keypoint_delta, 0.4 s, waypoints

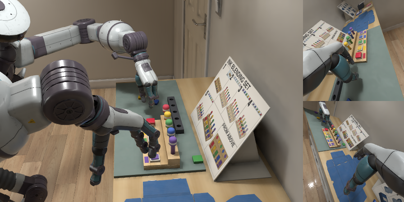R -76 472 596, 0 100 0, 74 0 68, 119, tips 21 -14 152, 30 130 154, 6 130 155. L -36 676 1248, 2 100 -2, -51 3 86, 21, tips 22 -29 153, 22 -87 155, 8 -54 92. Base. Camera 763, -1 48 88, 100 3 0

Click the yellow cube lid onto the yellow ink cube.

R500500500500500500500500500t500500500i500500500 L486501580485500493519500514t500500500i500500500m500500500 B500500500
